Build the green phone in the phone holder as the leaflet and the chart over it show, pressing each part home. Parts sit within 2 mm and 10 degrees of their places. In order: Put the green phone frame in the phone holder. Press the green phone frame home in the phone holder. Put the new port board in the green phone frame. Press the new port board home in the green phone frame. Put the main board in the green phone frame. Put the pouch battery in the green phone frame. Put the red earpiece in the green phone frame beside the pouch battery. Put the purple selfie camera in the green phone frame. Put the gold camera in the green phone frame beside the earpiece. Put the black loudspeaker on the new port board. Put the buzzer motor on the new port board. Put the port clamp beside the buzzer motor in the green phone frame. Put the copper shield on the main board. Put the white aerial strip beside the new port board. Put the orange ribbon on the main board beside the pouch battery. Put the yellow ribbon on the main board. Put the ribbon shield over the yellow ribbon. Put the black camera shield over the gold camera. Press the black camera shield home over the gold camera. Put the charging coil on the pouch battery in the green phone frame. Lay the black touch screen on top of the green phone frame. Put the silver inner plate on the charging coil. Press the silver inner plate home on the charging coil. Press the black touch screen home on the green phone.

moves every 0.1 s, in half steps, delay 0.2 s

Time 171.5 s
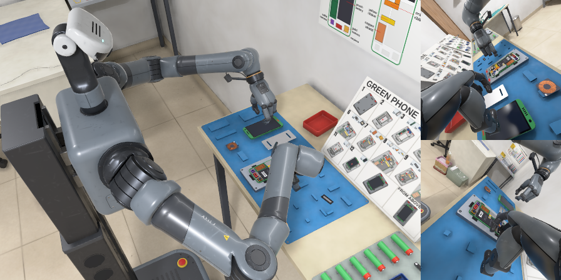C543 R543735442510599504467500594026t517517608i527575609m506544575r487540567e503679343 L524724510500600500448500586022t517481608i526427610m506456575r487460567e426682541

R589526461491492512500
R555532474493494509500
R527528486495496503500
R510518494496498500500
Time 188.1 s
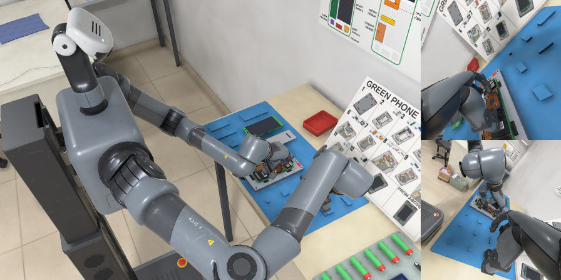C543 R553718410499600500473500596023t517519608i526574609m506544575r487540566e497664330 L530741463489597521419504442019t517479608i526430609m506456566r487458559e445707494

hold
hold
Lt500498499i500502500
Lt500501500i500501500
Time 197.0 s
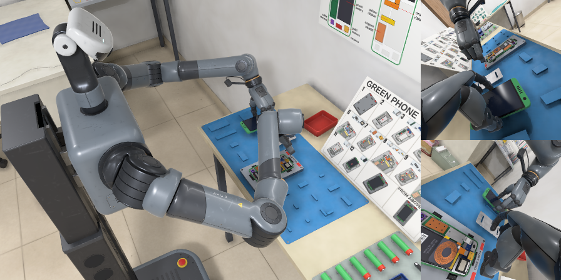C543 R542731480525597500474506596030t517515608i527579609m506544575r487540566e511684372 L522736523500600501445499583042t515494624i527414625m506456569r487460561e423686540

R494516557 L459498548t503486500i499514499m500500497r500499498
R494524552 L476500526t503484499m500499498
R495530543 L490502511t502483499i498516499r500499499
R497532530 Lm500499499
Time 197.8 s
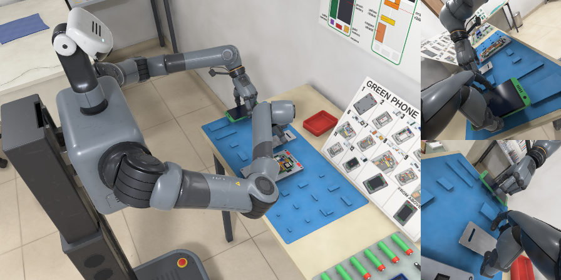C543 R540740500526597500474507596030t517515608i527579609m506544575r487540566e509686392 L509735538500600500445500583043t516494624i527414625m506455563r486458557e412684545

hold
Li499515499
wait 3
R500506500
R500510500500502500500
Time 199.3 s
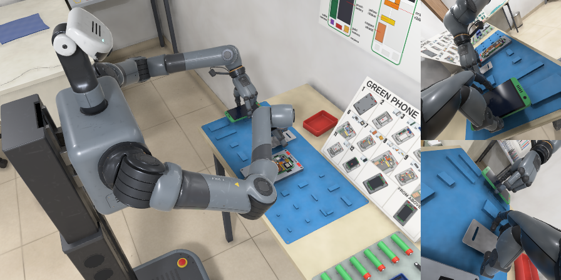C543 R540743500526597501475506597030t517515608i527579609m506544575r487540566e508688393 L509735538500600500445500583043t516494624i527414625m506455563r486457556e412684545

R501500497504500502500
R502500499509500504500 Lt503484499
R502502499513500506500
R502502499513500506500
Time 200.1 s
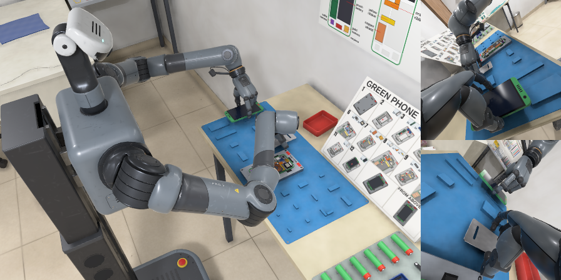C543 R540744499522597509475497597030t517515608i527579609m506544575r487540566e507690389 L509735538500600500445500583043t517494623i527414625m506455563r486457556e412684545

Rt501502500i500497500 Lt502488500i499511500
Lt502489500
R499500498t501504499i500496499m500500497r500500497 Li499510500
Ri500496499 Lt502488500i499512499
Rt501504499m500500497r500500497 Lt501484500i498515499
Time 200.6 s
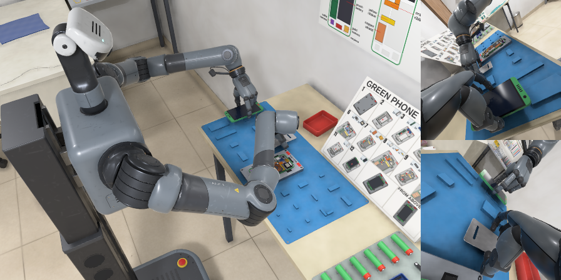C543 R540744499522597509475497597028t517516608i527577609m506544575r487540566e507690389 L509735538500600500445500583044t517495624i527414625m506455563r486457556e412684545

Rm500500497r500500497
Rm500500497r500500497 Lt501485500
Rm500500497r500500497 Lt502486500i499513500
hold
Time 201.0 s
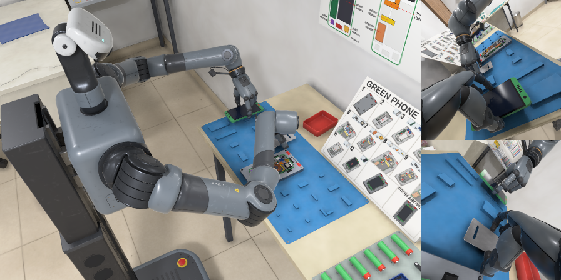C543 R540744499522597509475497597028t517516608i527577609m506544571r487540563e507690389 L509735538500600500445500583043t517494624i527414625m506455563r486457556e412684545

Rm500500497r500501498
Lt502481499i498519498
R500496500 Lt503477498i498523497
R499490498m500501499r500501499 Lt503476498i498524497
R500482496 Lt503478498i498522497
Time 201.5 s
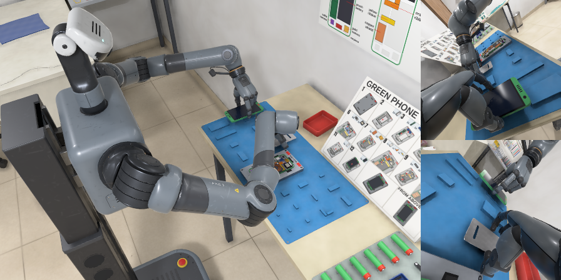C543 R540744499522597509475497597028t517516608i527577609m506544566r487541559e507690389 L509735538500600500445500583043t517494624i527414625m506455563r486457556e412684545

R497478488 L499500498t503480499i498519498
R491470473 Lt503482499i498518498
R487468454 Lt503483500i499516499
R479474429e505494423 Lt503485500i499515499
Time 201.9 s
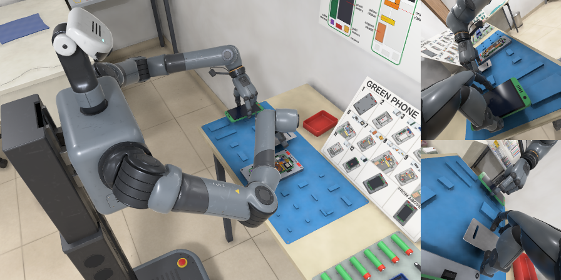C543 R540741498522597509475497597028t517516608i527577609m506545565r487542558e508689387 L509735538500600500445500583043t516494624i527414625m506455563r486457556e412684545

R472486410 Li499514499
R471496401 Lt502484499i498515499
R472500402 Lt502482499i499516499
R474504418
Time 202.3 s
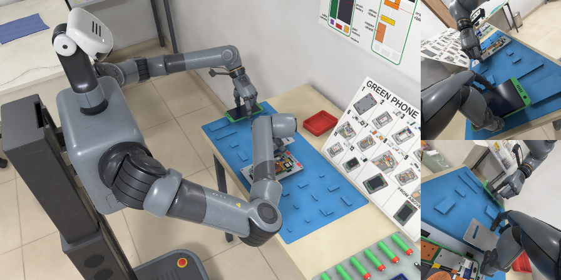C543 R536736484522597509475497597028t518516608i527577609m506545565r487542558e508689371 L509735538500600500445500583043t517495624i527414625m506455563r486457556e412684545

R480506435 Lt502483500
R486508457 Lt502484500i498515499
R492506475
R497504488 Lt502483499i498516499
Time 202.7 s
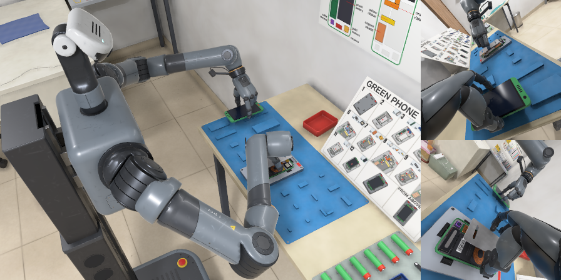C543 R530736466522597509475497597028t518516608i527577609m506545565r487542558e504687353 L509735537500600500445500583043t517494624i527414625m506455563r486457556e412684545

Lt502481499i498518499
Lt502480499i498519498
Lt503481499
hold
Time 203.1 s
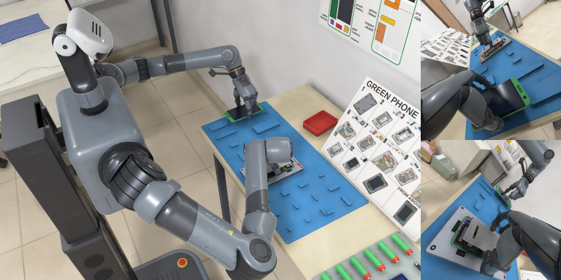C543 R529737463522597509475497597028t518516608i527577609m506545565r487542558e502687350 L509735538500600500445500583043t516494624i527414625m506455563r486457556e412684545

R500502500
Lt503482499i499518498
hold
Lt502483499i498516499
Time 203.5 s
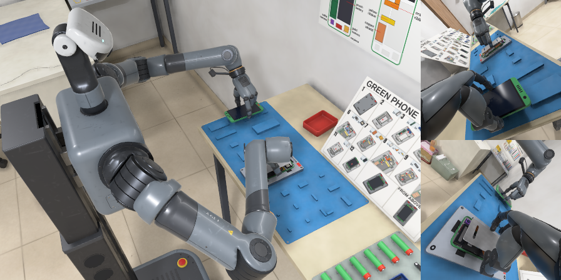C543 R529737463522597509475497597028t518516608i527577609m506545565r487542558e502687350 L509735538500600500445500583043t517494624i527414625m506455563r486457556e412684545

Lt502484499i498515499
R500500500501498502500 Lt502486500i498513500
R501502502499496503500t499504500i500495499
R501506502499496505500 Lt503487500i499513499
R501508502 Lt502482499i498517498
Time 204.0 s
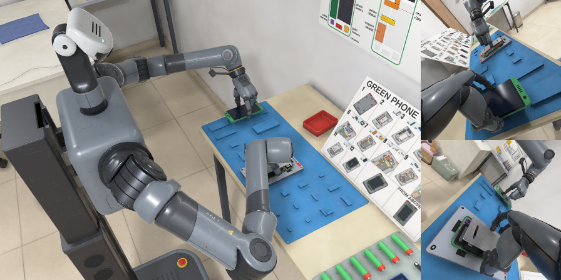C543 R529738463521597509474496596028t517516608i527577609m506545565r487542558e502687350 L509735538500600500445500583043t517494624i527414625m506455563r486457556e412684545

R500508500 Lt502478498i498522497
R500506500 Lt502479499i498520498
R499504498 Lt503482499i499517498
Lt503485500i498515499
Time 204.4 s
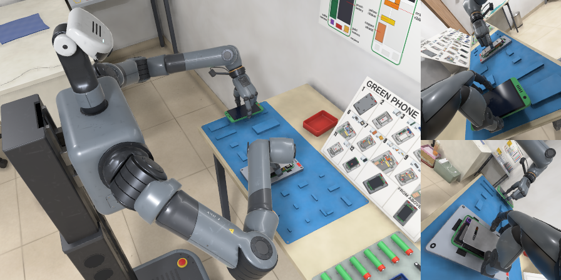C543 R530739463519598509472497596028t516516608i527577609m506545565r487542558e503687351 L509735538500600500445500583043t516494624i527414625m506455563r486457556e412684545

Lt503487500i499513500
Lt503488500i499512500
R500500500 Lt502488500i499511500
Rt501503499i500497499 Lt502483500i499517499
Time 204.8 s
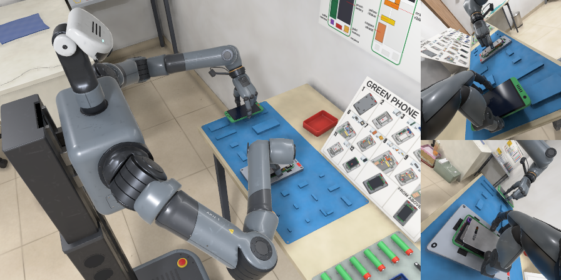C543 R529740463519598509472497596028t516516608i527577609m506545565r487542558e503687351 L509735538500600500445500583044t517494624i527414625m506455563r486457556e412684545

Rt500501500i500499500 Lt501480499i498519498
Rt500499500i500501500 Li498520498
Rt500498500 Lt502479499i498521498
Ri500502501 Lt503480499i498520498
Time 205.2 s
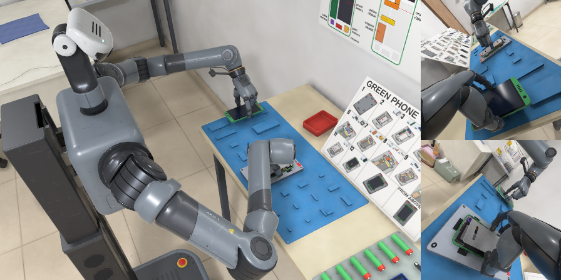C543 R530740463519598509472497596029t516516608i527577609m506545565r487542558e503687351 L509735538500600500445500583043t517494624i527414625m506455563r486457556e412684545

Ri500501500m500499504r500499503 Lt503481499i498519498
Rt501500500m500500506r500499505
Rm500499507r500499506 Lt503482499i498518498
Rm500500505r500499505
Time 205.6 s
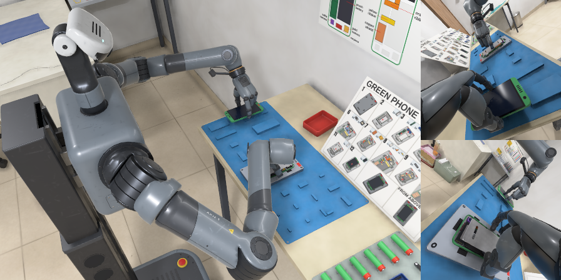C543 R530740463519598509472497596031t516514608i527578609m506544568r487541560e503687351 L509735538500600500445500583043t516494624i527414625m506455563r486457556e412684545

R500496500m500500503 Lt503483499i498517499
R501492497m500500502r500500502 Lt503484499i498515499
R508492486 Lt503485499i499514499
R515498475r500500501 Lt503486500
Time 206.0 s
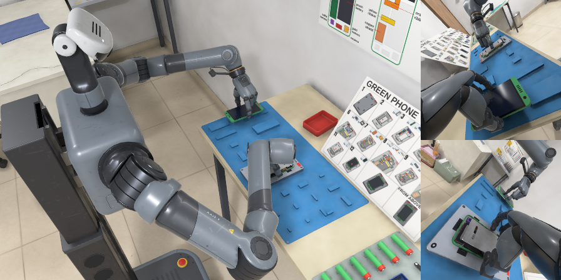C543 R530739463519598509472497596030t517514608i527578609m506544574r487540566e503687351 L509735538500600500445500583043t516494624i527414625m506455563r486457556e412684545

R519500470 Lt502486500i499513499
R518502471 Lt502487500i499512499
R512504481 Lt502488500i499511500
R506508494 Lt501488500
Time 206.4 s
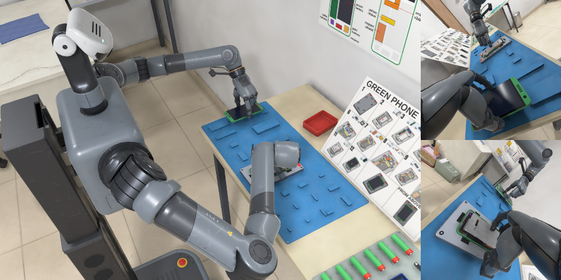C543 R533738458519598509472496596030t517514608i527578609m506544575r487540567e502685348 L509735538500600500445500583044t517495624i527414625m506455563r486457556e412684545

R500510500 Lt501489500i499510500
R498510501 Lt501486500i499513499
R499508498 Lt502483500i499516499
Ri500501501 Lt502482500i499517499
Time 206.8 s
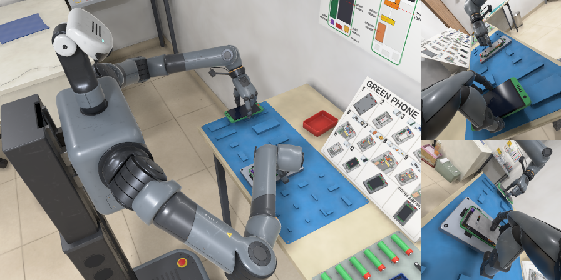C543 R534740456519598509472496596030t517514608i527578609m506544575r487540567e502685347 L509735538500600500445500583044t517495623i527414625m506455563r486457556e412684545

R499496498 Lt502483500i499516499
R499486498
R500480500i500500501 Lt502481499i498518498
R500482500 Lt502479499i498520498
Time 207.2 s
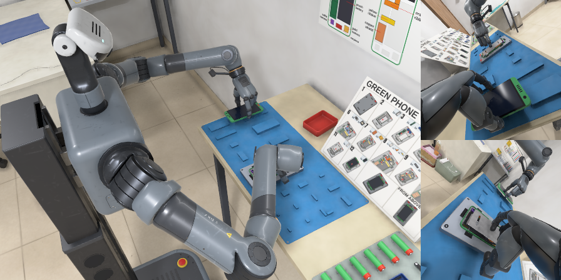C543 R534739456519598509472496596030t517514608i527578609m506544575r487540567e502685347 L509735538500600500445500583043t517494624i527414625m506455563r486457556e412684545

R500490500
Lt503480499i498519498
hold
Lt503482499i498517499
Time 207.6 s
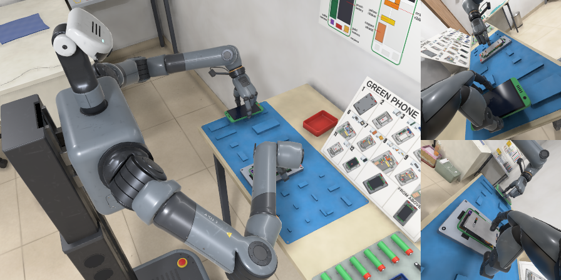C543 R534737456519598509472496596030t517514608i527578610m506544575r487540567e502683346 L509735538500600500445500583043t516494624i527414625m506455563r486457556e412684545

R501498497
R505490488498500501500 L503496489
R511480472498500504500 L506494478
R524468446497500507500 L510494462t503481499i498519498
R534460424496500509500 L513494448
R541460408495500512500 L517496431499498498500
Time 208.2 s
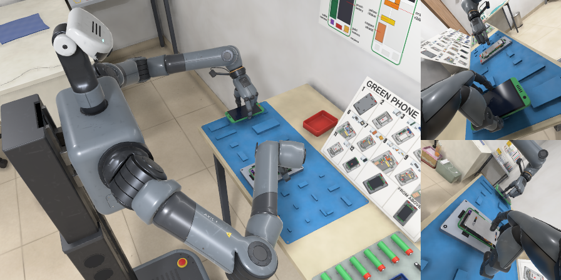C543 R535734454518598508472497596030t517514608i527578610m506544575r487540567e502681345 L510734535500600500445500583043t516494624i527414625m506455563r486457556e412684544

R545462399494500513500 L521498418
R545464396492500514500 L524500404e522510489
R545464396492500514500 L529498392502500499500t503482499i498518498
R542468405491500512500 L530498382
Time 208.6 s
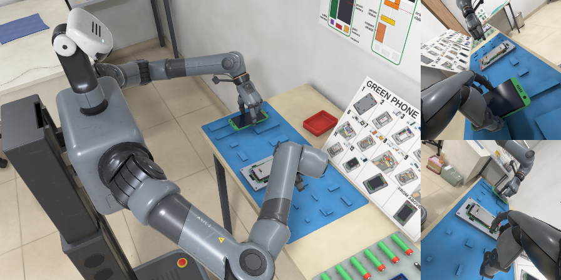C543 R543726435510599505473498596030t517514608i527578610m506544575r487540567e500671335 L513734522500600500444500583043t516494624i527414625m506455563r486457556e414686543

R535472418493500511500 L530500378t503483499i498517499
R525480443496500509500 L529500380t503484499i498516499
R516488467 L529498385t503485499i499514499
R508496486497500502500e503490501 L526498396t502486500
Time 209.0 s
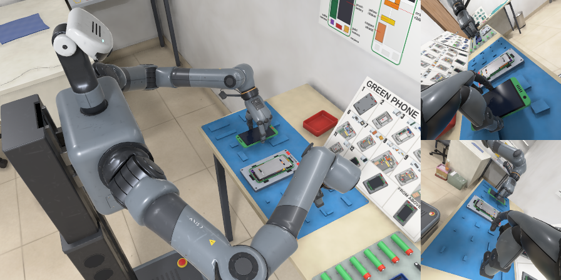C543 R551719415502600501473500596030t517514608i527578610m506544575r487540567e497664330 L520734497500600501444499583043t517494624i527414625m506455563r486457556e422690538

R502500496 L523500410501498497500i499513499
L517504427t502487500
R498502501 L514506441t502487500i499511500
L511508456t502488500
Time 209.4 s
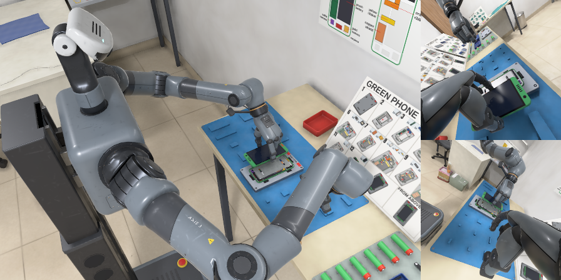C543 R553717410499600499473500596030t517514608i527578610m506544575r487540567e497662329 L525734475501600501444499583044t517495624i527414625m506455563r486457556e432693531

L509508472
L503506486t501485500i498514499
Lt501482499i498518498
Lt501481499
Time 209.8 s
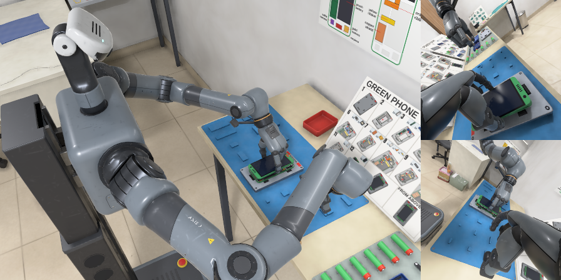C543 R553718410499600499473501596030t517514608i527578610m506544575r487540567e497663329 L528736464501600501443500582044t518495624i527414625m506455563r486457556e437695526

Lt502482499
L500500500t503484499i499515499
Lt503486500i498514500
Lt503487500i499512500
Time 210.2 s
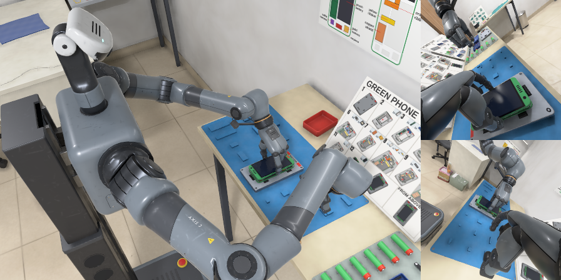C543 R553718411499600499473501596030t517514608i527578610m506544575r487540567e497663329 L528736464501600501443500582043t516494624i527414625m506455563r486457556e437695525

Lt503488500
Lt502484500i498516499
Lt502479499i498520498
Li498521498
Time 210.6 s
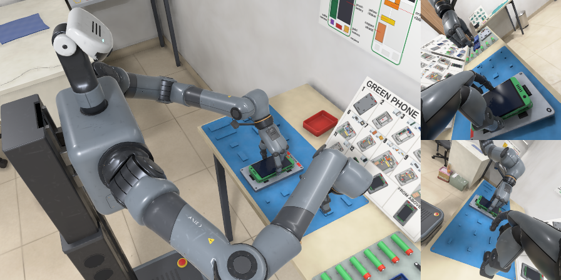C543 R553718411499600499473501596030t517514608i527578610m506544575r487540567e497663329 L528736464501600501443500582044t517494624i527414625m506455563r486457556e437695525

L500504500499502498500
L500508500
L498510501499502498500i498520498
L500506500
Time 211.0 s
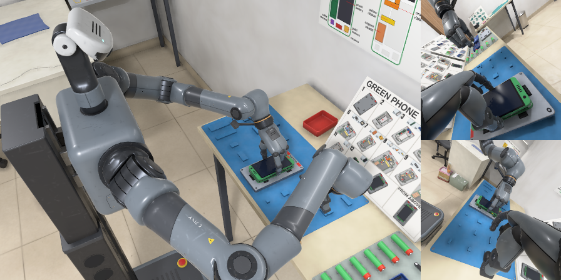C543 R553718411499600499473501596030t517514608i527578610m506544575r487540567e497663329 L528736464502600501444500583043t517494624i527414625m506455563r486457556e437695525

L500506500
hold
hold
Lt502481499i498519498
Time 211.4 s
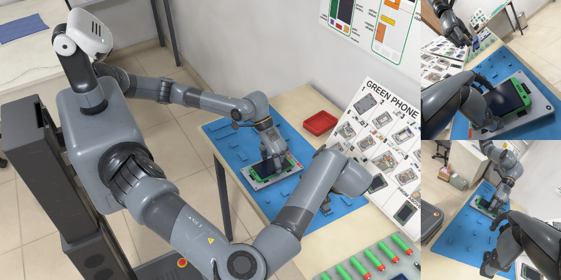C543 R553718411499600499473501596030t517514608i527578610m506544575r487540567e497663329 L528738464503600500445501583043t517494624i527414625m506455563r486457556e436696525

hold
Lt503482499
Lt502486500i499513499
Lt501495500i500505500
Lt500501500i500499500
Lt500501500i500499500
Lt500502500i500499500
Lt500502500i500498500
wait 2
Li500498500m500501505r500502504
Lt501501500m500500506r500501505
L500498500m500500506r500500506
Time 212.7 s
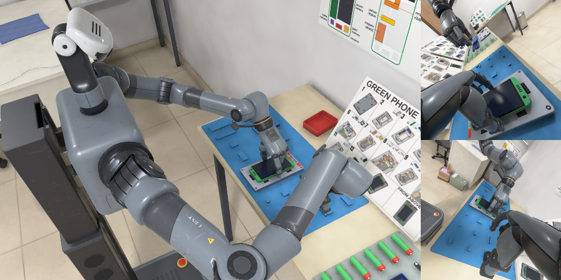C543 R553718411499600499473501596030t517514608i527578610m506544575r487540567e497663329 L528738464502600500445501583048t516497624i527410625m506455563r486457556e436696525

L500484500m500500506r500501506
L498472504t500501500m500500505r500501505
L489478521m500500504
L481492539
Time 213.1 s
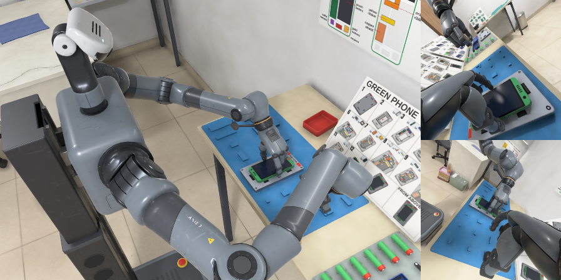C543 R553718411499600499473501596030t517514608i527578610m506544575r487540567e497663329 L528737464502600500445501583049t517498624i528409625m506456571r487459563e436696525

L475500548r500500501
L477504547
L485504530
L494508510
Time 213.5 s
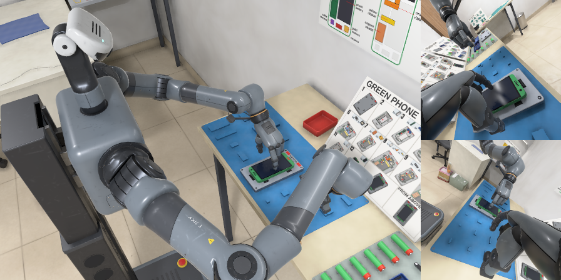C543 R553718411499600499473500596030t517514608i527578610m506544575r487540567e497663329 L525734471503600500445501583050t517499624i528409625m506456575r487460566e432694530

L500510500
L502512499
L500510500
L500508500
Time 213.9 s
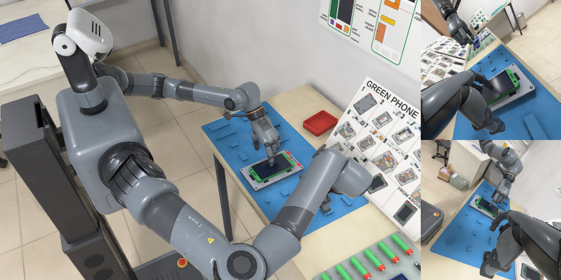C543 R553718411499600499473501596030t517514608i527578610m506544575r487540567e497663329 L523736475503600500445501583050t517499624i528409625m506456575r487460567e429694531

L500496500i500499500
L500486500i500499500
L502480499
L500482500
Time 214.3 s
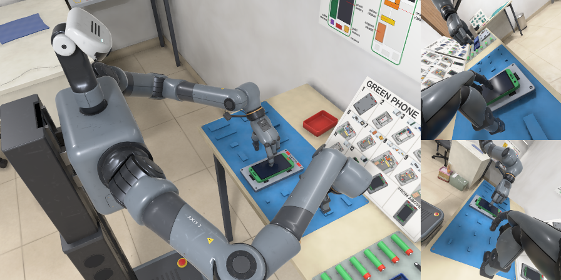C543 R552718411499600499473501596030t517514608i527578610m506544575r487540567e497663329 L523736475503600500445502583050t517499624i528409625m506456575r487460567e429695531

L500490500
L500496500
hold
hold
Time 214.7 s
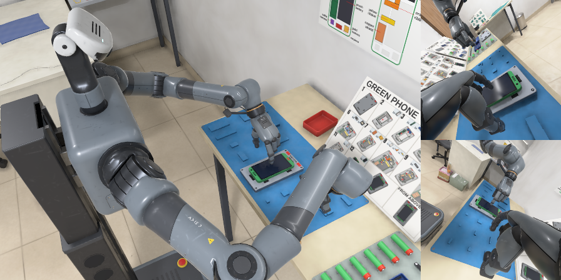C543 R552717411499600499473501596030t517514608i527578610m506544575r487540567e497663329 L523732474503600500445501583050t517499624i528409625m506456575r487460567e430693532

R491494493500506500500t500497504i500503504 L495486503500496500500t500503500i500497500
R483488487500512500500t500492511i501509511 L486468508498492501500t500509500i501492500
R467480476500516500500t500488514i501512514 L468448517498488501500t500513499i501487499
R453472465500520500500t500484510i501515509 L446436527501484502500t500510498
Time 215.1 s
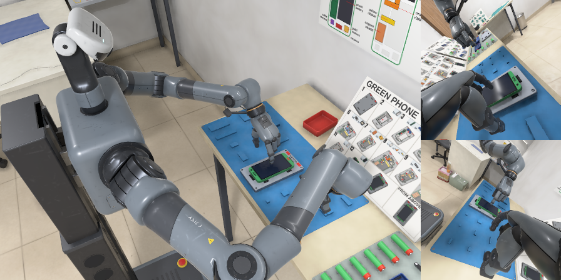C543 R552717410499600499475500597031t517514609i527579611m506544575r487540567e497662329 L523731475502600500444501583051t517499624i528408625m506456575r487460567e429693532

R442466458500522500500t500483503i501512504 L423438539501484502500
R437464456501522502500t500486499i501509500 L404450546499484503500
R441468460501522502500i501508499 L391458548499484503500
R450472467498522501500 L393462547499484503500
